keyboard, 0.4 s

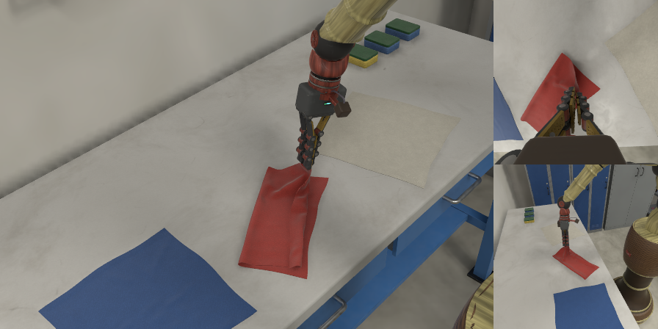R 73 783 963, -19 98 -9, 87 22 44, 1. Camera 868, -5 63 77, 100 8 0

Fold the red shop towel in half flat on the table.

> d18 f29 w6 k2 q3 j4 x1
